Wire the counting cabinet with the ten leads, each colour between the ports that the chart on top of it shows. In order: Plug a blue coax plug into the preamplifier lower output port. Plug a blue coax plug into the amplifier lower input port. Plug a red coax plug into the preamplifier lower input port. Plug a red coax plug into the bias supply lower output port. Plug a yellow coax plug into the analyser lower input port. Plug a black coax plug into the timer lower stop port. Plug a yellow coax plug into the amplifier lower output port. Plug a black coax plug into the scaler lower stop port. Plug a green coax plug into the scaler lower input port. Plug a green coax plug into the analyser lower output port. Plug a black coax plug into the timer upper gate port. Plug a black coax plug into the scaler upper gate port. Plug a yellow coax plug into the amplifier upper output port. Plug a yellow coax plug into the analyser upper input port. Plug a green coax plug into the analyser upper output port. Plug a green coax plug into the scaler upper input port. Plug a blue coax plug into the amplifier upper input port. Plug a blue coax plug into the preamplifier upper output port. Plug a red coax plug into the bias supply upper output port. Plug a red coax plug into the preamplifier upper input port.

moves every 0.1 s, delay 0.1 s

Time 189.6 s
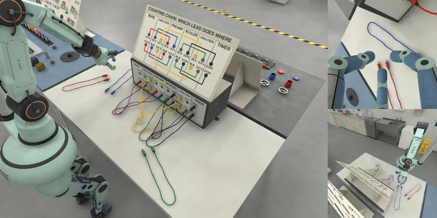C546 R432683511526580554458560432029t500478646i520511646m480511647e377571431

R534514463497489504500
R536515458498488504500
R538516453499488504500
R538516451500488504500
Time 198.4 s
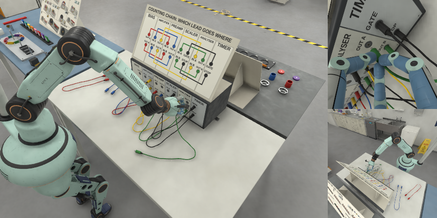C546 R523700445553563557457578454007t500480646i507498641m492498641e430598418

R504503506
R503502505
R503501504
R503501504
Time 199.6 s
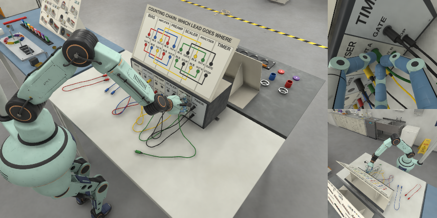C546 R527700450554560558459580456007t500480646i507501642m492501642e432601420

R503501503
R500502500
R498502498
R497501497
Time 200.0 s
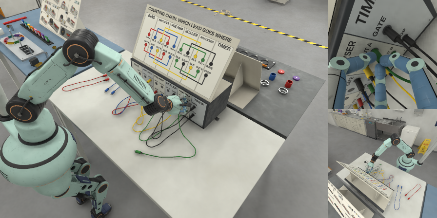C546 R527701449554560559459580456007t500480646i507499641m492499641e432600419

hold
Ri485499491m515498491
hold
hold
Rt500497500i516514506m484513506
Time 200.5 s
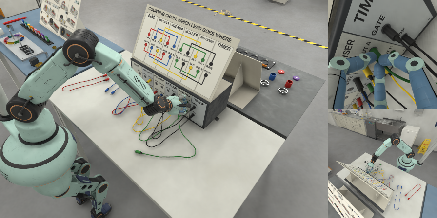C546 R527701449554560559459580456007t500480646i507498641m492498641e432600419

Ri519516506m481516506
Ri521518506m480518506
Ri508508502m492508502
R498496498i499502500m502501500
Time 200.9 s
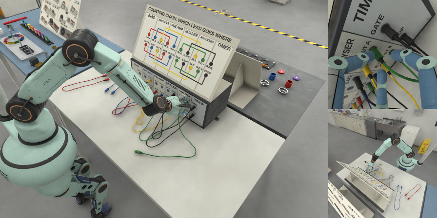C546 R526701449555560559459580456038t500478646i525514647m475515647e432600419

R495488494500499500500i496498500m505497500
R490483487500493499500i496497500
R484486479498483498500
R481494475497476497500
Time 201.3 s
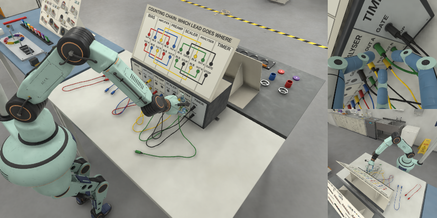C546 R522695444548560564466580451031t500477646i521512647m480512647e429597415

R479503474496472498500
R479509474495470498500
R478511474495469498500
R478512475496469498500
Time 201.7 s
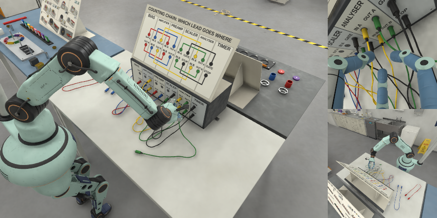C546 R512697433521563575494577436030t500477646i520512647m480512647e434603406

R478513475496469499500
R479513475496469499500
R479513475496469499500
R480513475496470500500
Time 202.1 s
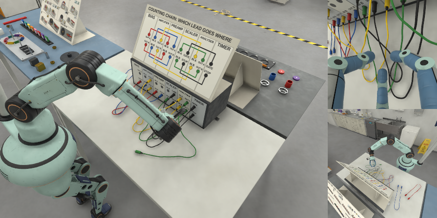C546 R501703422488568573526573436030t500477646i520512647m480512647e440612400

R480512475496470501500
R481512475496469502500
R482513475497469502500
R483514475497469503500
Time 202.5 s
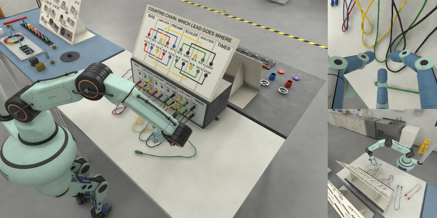C546 R492708410458571557551570450030t500477646i520512647m480512647e445622398

R484514475497469504500
R487515477498471505500
R490516481498475505500
R493517486498481505500
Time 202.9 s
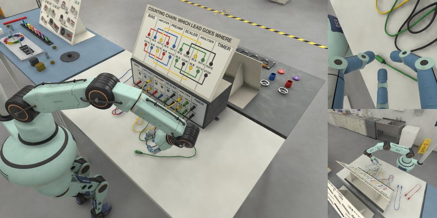C546 R486714400435569532563572472030t500477646i520512647m480512647e450634399

R497515493499489504500
R499511498500494502500
R500506500
R500502500
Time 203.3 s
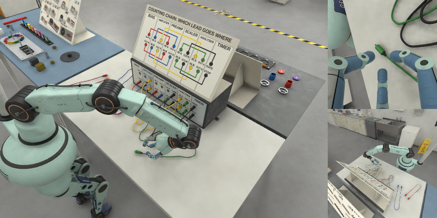C546 R485719398430567524563574478030t500477646i520512647m480512647e452640400

hold
hold
R491504500501500504500t500502499i496497498m504497498
R483509500502499507500t500511496i485491493m515491493
R484512500503499508500t500503499i494497498m506497498
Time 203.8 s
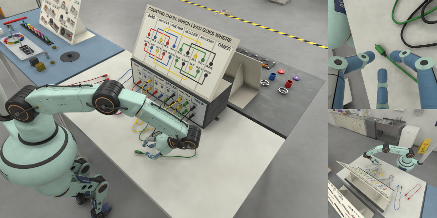C546 R482720398427564525560577479027t500478646i518510646m482511646e452641400

R488514500503499507500t500511495i485491492m515491492
R493514500502499506500t500499501i501500501m499500501
R495512501501500505500t500507498i491495496m509495496
R497510501t500493504i510506505m490506505
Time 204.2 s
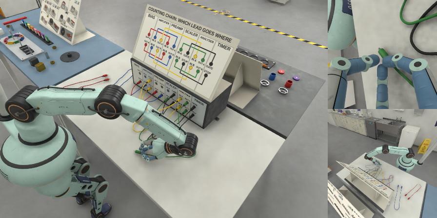C546 R477725398421555526553583483005t500486643i508504642m492504642e453648399

R499508500
R500504500i510507505m490506505
hold
Ri504504502m496504502
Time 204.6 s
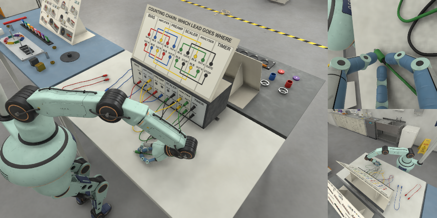C546 R477728398420554526552584483018t500481646i514507645m485507645e454650399

Ri504505502
Ri490496499m510496500
Ri482491490m518491490
hold
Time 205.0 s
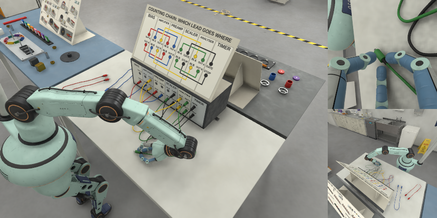C546 R477728398420554526552584483010t500480646i509504645m491504645e454650399

Rm512494491
Ri490499494m510500494
Ri490501496m510502496
Ri491501496
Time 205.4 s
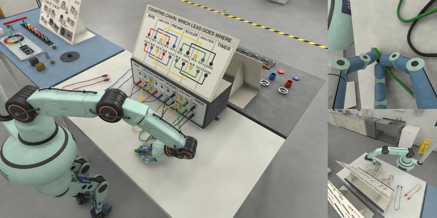C546 R477728398420554526552584483008t500480646i507500642m491500643e454650399

hold
Rm511499495
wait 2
Ri483493487m517494488
Rm518493487
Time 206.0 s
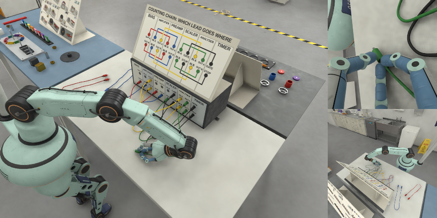C546 R477728398420554526552584483008t500480646i508501642m491501643e454650399

Rm517494488
Ri484498490m517498490
Rm516499491
Ri484499491
hold
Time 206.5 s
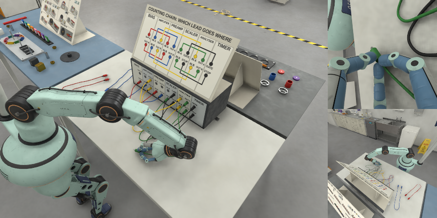C546 R477728398420554526552584483008t500480646i507498640m492498641e454650399

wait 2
R500490500
R500479503500502499500
R500472512499511498500
R501471523499520497500
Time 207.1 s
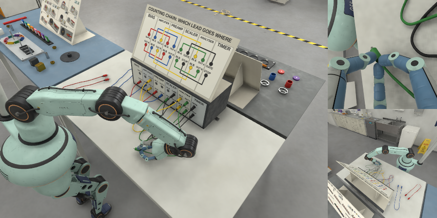C546 R477722399422555528552583481008t500480646i507498640m492498641e452642399

R504475530499526497500
R506481535498530498500
R507486537499531499500
R508488537499531500500
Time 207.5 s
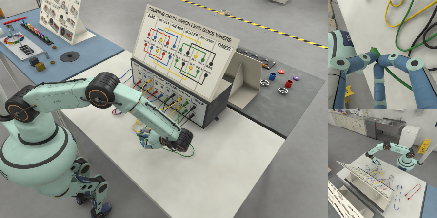C546 R479713413440559554543581459008t500480646i507498640m492498641e447625400

R509489536499531500500
R510489537499531501500
R510489536500530502500
R510490536500530502500
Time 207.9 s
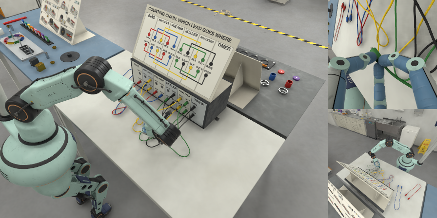C546 R484708430469560574519580444008t500480646i507498640m492498641e440611404

R511490536499531503500
R511490535499530503500
R511489535499530503500
R510489534500530503500
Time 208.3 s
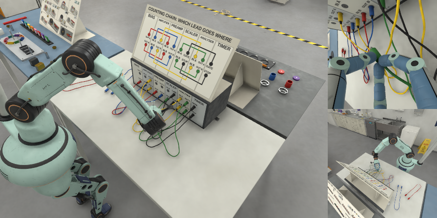C546 R490703446502560580489580441007t500480646i507498640m492498641e431599412

R509490533500530504500
R509491532499530504500
R510494530499527503500
R510497527499523503500
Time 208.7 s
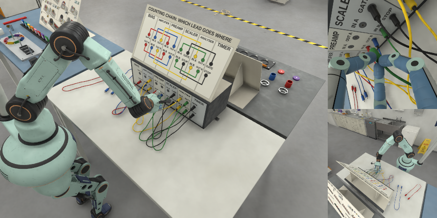C546 R495699460533561572460578452007t500480646i507498640m492498641e422590422

R508502519499514502500
R507505513500507500500
hold
R502501502
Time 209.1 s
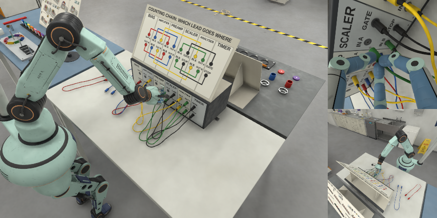C546 R499700467544563565450577460007t500480646i507499640m492498641e420590427

hold
hold
R501501503498501502500
R503501506496503503500
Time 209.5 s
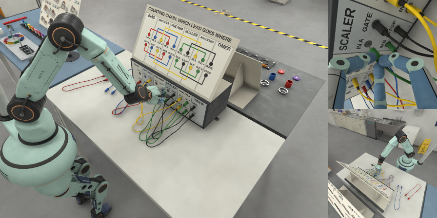C546 R499700467544564564449576459007t500480646i507499640m492498641e420590427

R503501508
R502501506
R503501504
R503501504
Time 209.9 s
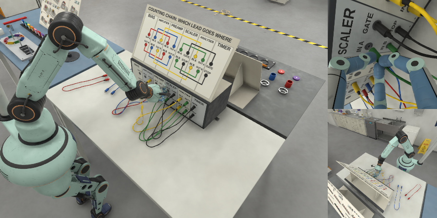C546 R500701470544566561447574458007t500480646i507499640m492498641e420590429

R503500505
R504499505
R506498506
R507498507
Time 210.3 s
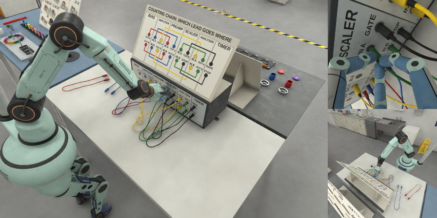C546 R502701471544566561447574458007t500480646i507500641m492499641e421591430

R507499507
R507500507
R506500505
R505500504
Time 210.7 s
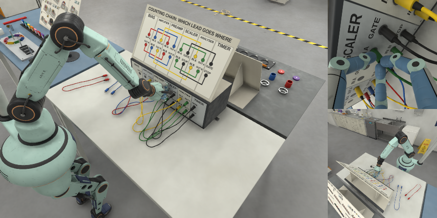C546 R503700473544566561447574458007t500480646i507502641m492501642e421591430

R502501502i485494490m516495490
R499501499
R497501497
R497501496
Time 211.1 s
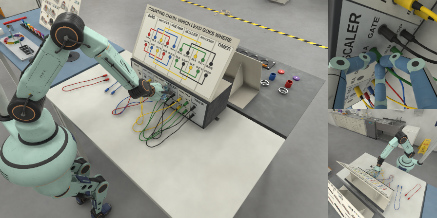C546 R502701472544566561447574458007t500480646i507499641m492499641e421591430

hold
hold
hold
Rt500497500i517514507m485516507
Rt500496500i520516507m483519507
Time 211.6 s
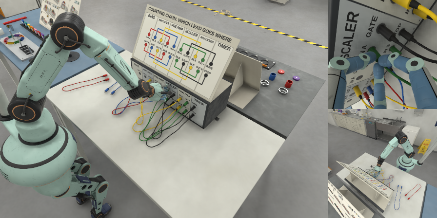C546 R502701472544566561447574458008t500479647i507499641m492499641e421591430

Rt500497500i522518507m479519507
Rt500499500i508508502m491507502
R498495498i499501500m501499500
R495487495500498500500t500501500i495498500m505496499
